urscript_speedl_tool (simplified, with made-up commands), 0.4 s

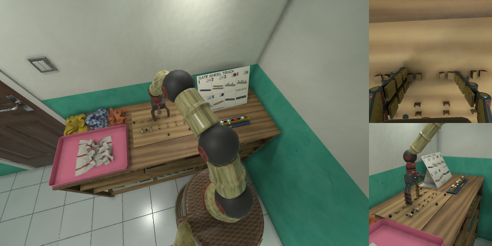R -173 901 602, 1 100 -1, 97 0 24, 91. Base. Camera 931, 0 86 52, 100 0 0

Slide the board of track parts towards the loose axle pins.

speedl(in_tool([0.003, -0.001, 0.003, 0.00, 0.00, 0.00]), a=5)
rq_move(100)
set_base([0.000, 0.000, 0.000])
